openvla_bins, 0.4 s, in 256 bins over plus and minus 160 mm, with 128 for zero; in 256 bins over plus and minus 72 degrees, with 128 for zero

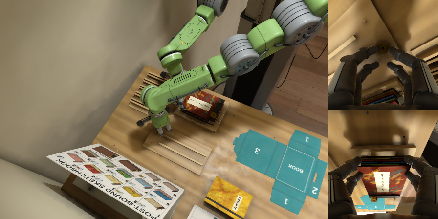R 97 -56 1102, 30 53 79, 48 -80 36, 84, tips 18 -50 147, 18 50 147, -18 55 146, -18 -54 146. L -11 74 1081, 9 45 89, -44 -78 44, 19, tips 18 17 147, 18 -18 147, -18 -16 147, -18 16 147. Base. Camera 1014, -9 -45 -89

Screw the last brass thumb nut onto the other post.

128 128 128 128 128 128 171 128 128 128 128 128 128 128 128 128 128 128 128 128 128 128 128 128 128 67 128 132 128 128 125 128 128 125 128 128 132 128 128 128 128
